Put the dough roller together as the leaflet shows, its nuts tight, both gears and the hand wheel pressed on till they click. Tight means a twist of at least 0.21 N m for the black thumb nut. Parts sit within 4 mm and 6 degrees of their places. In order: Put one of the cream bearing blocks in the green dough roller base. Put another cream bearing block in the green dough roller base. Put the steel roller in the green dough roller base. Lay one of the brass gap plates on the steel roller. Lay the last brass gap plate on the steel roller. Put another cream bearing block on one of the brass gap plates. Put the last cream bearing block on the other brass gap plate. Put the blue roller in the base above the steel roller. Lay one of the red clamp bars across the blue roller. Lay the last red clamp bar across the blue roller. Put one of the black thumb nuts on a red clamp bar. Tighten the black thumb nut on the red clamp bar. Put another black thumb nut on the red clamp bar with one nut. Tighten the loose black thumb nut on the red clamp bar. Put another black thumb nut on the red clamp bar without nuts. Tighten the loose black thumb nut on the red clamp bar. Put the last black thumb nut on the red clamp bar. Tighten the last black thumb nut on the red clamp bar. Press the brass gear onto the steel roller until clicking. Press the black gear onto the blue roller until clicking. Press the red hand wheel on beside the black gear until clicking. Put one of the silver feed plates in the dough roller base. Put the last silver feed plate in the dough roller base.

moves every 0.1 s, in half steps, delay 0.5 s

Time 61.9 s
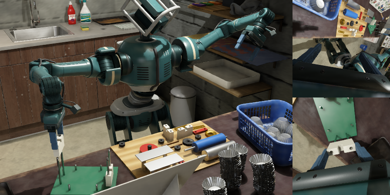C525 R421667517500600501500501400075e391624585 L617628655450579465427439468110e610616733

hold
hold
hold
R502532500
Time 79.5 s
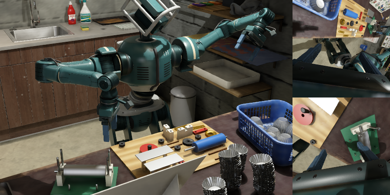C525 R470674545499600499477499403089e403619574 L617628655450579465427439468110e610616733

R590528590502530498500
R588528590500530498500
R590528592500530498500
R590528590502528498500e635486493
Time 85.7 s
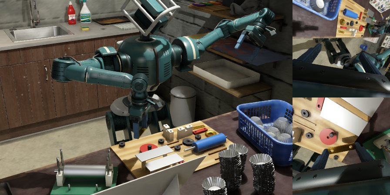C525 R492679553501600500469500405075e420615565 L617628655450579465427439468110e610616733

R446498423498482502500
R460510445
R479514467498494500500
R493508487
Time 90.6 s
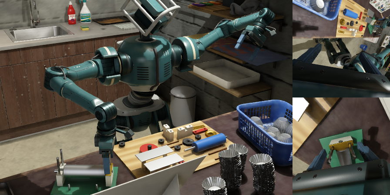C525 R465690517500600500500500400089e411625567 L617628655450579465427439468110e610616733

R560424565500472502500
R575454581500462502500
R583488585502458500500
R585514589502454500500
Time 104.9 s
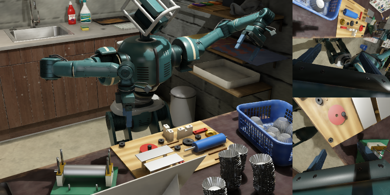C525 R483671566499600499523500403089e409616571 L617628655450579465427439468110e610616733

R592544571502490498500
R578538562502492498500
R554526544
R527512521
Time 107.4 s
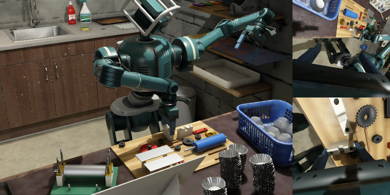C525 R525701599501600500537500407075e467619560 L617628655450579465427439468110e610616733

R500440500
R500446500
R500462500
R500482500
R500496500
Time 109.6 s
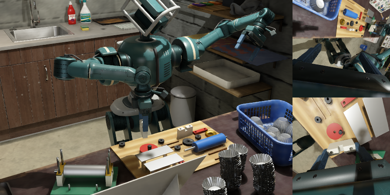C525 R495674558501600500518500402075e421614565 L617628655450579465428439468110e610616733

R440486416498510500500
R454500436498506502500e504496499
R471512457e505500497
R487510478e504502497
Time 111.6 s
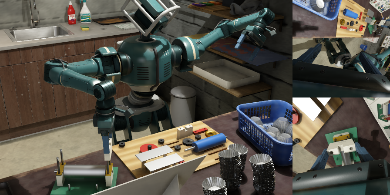C525 R466671517500600500500500400075e411619569 L617628655450579465427439468110e610616733

R500558500
R500546500
R500530500
R500514500
hold
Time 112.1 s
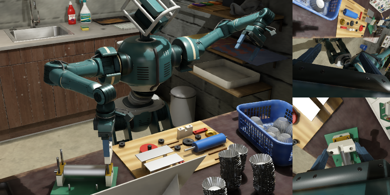C525 R466678517500600500500500400075e411622568 L617628655450579465427439468110e610616733

hold
R500502500500500500514
hold
hold
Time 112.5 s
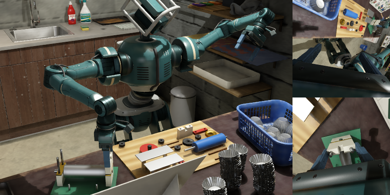C525 R466687517501600500500500400075e411624568 L617628655450579465427439468110e610616733

hold
hold
hold
R500484500
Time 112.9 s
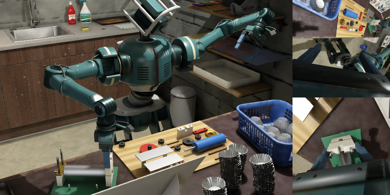C525 R466687517501600500500500400079e411624568 L617628655450579465427439468110e610616733

R500458500
R503426504e501470506
R508402509
R520392520500502500500
R534396538500506500500
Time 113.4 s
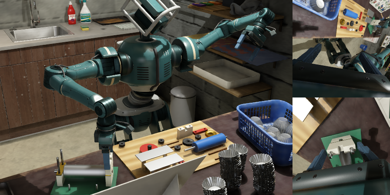C525 R466687517500600500500500400089e411624568 L617628655450579465427439468110e610616733

R552416555500512502500
R570446574502520502500
R580482584502526500500e526470497
R581510586500528500500
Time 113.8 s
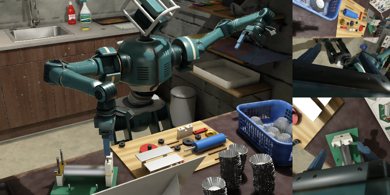C525 R467670518501600500500500400089e411619569 L617628655450579465427439468110e610616733

R581528586500530500500
R580540584502532500500
R580548584502532500500
R578548582502532498500e558488484
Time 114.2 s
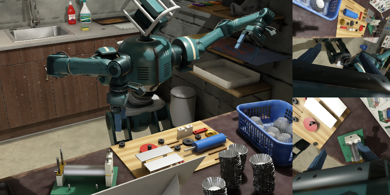C525 R479655531500600500488500401089e415612569 L617628655450579465427439468110e610616733

R577548580502534498500e567484487
R578548582500534500500
R578550582500534500500
R578548582500534498500
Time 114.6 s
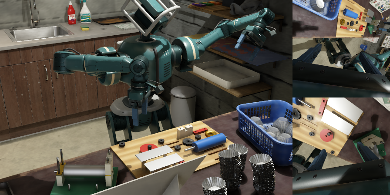C525 R498662552499600499464499407089e425608566 L617628655450579465427439467110e610616733

R578548582502532498500
R577546580502530498500e606496507
R579548580500530500500
R577546580500528500500
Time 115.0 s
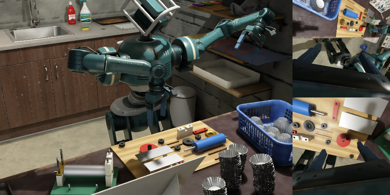C525 R513671567499600499444499417089e437605564 L617628655450579465427439467110e610616733

R572544575502524498500
R560536563502520498500
R542526545500514498500
R518512519
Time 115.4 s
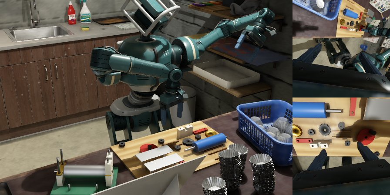C525 R531683587499600500425499434089e464604564 L617628655450579465427439467110e610616733

R505502503
hold
hold
hold
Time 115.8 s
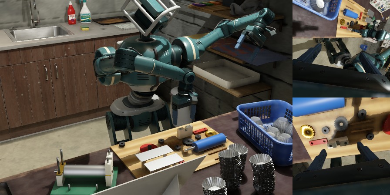C525 R543690600500600500416500445089e480607568 L617628655450579465427439467110e610616733

R500528498
R500552498
R500550500
R500534500
R500518500500500500500
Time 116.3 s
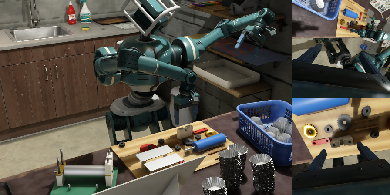C525 R545691602500600500416500446089e483607569 L617628655450579465427439468110e610616733

hold
hold
R500500500
R500500500500500500460
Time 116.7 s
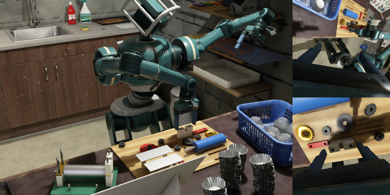C525 R545699601500600500416500446089e485611569 L617628655450579465427439467110e610616733

R500500500500500500460
R500500500500500500460
R500500500500500500460
R500500500500500500490
R500500500500500500490
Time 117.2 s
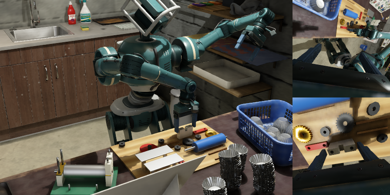C525 R545701601500600500416500446089e486613569 L617628655450579465427439468110e610616733

R500498500500500500490
R500484500
R500468500
R498452500
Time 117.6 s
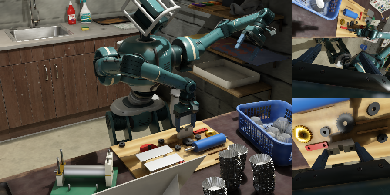C525 R545701601500600500416500446075e486613569 L617628655450579465427439468110e610616733

R500440500
R500440500
R500452500
R500472500
hold
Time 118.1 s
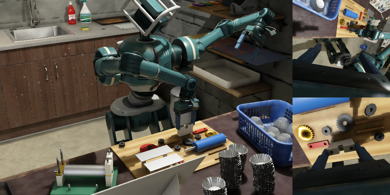C525 R545695601500600500416500446075e484610569 L617628655450579465427439468110e610616733

hold
hold
R471494479500494500500
R438488457500488500500
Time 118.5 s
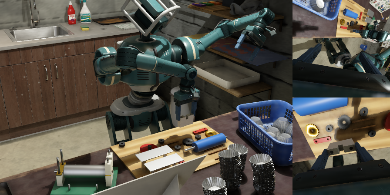C525 R544685601500600500416500446075e481605570 L617628655450579465427439468110e610616733

R412484440500484500500e398488472
R401482434500480502500e383492475
R396480429500478502500e372500481
R394480430500476502500e367508490
R392480430500474502500e368514502
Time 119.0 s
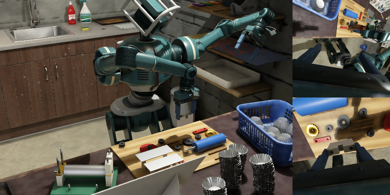C525 R541684598500600500417500444075e474604567 L618628656450579465428439468110e610616733

R394480428500474500500e368520512
R394480428500474500500
R394480428498472502500
R392480428498470502500
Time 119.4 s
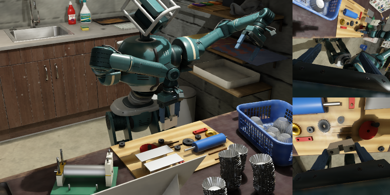C525 R520680584500600500426501432075e447604563 L617628655450579465428439468110e610616733

R394478428500472502500
R394478428500472502500e415532546
R394480428500472502500e429530545
R394480428500472502500e441532540
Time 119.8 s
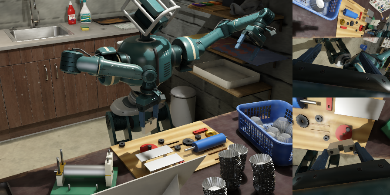C525 R497676569501600500441501419075e420610567 L617628655450579465428439468110e610616733

R393478426498472500500e449532539
R393478426498472500500e462526532
R394480428500474502500e474520524
R391482426500476502500e481514518
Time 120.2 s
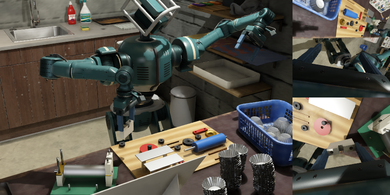C525 R477672556500600500457501410075e405616574 L617628655450579465428439468110e610616733

R393482426498476502500
R396486429498478500500
R405492435498482500500 L500500500
R427504450498488502500
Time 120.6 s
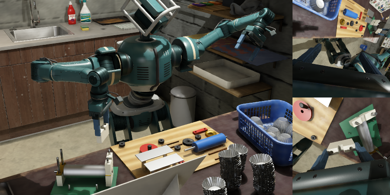C525 R455668540501600500476500403075e393623582 L617628655450579465428439468110e610616733

R452514465500494502500
R476512480
hold
hold
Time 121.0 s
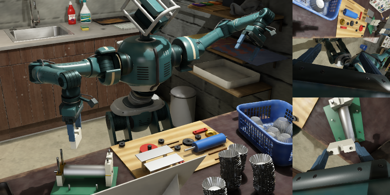C525 R430665524501600501495501400075e391625585 L617628655450579465428439468110e610616733

hold
hold
R500506500498498500500
R498510500
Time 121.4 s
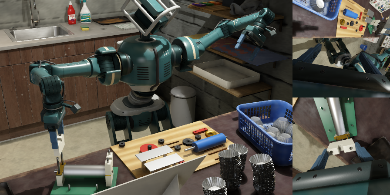C525 R421667517500600501500501400075e391626584 L617628655450579465427439468110e610616733

R498512500
R500512500
R500512500
R500510500
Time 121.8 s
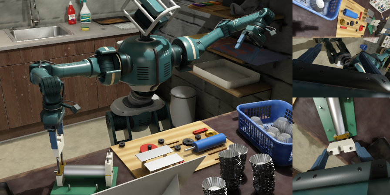C525 R421667517500600501500501400075e391626584 L617628655450579465427439468110e610616733

R500506500
hold
hold
R500526502
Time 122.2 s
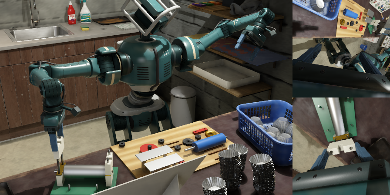C525 R421670517500600500500500400075e391627585 L617628655450579465427439468110e610616733

R500552502
R498562500
R500558498500502498500
R500544500
